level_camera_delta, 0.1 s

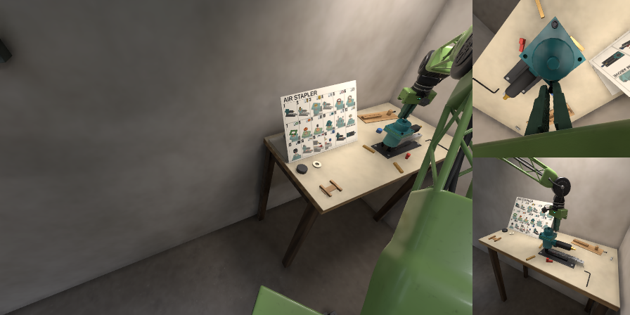R 755 535 789, 0 100 0, -100 0 7, 9. Base. Head 23 45. Camera 692, 0 71 71, 100 0 0

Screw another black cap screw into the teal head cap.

R500502500500500500491 B500500500
